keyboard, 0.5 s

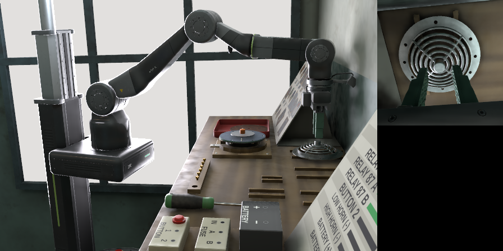R 357 307 1159, 0 100 0, -16 0 -99, 32. Base. Camera 378, -1 23 97, 100 4 0

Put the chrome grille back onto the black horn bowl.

> f20 w1
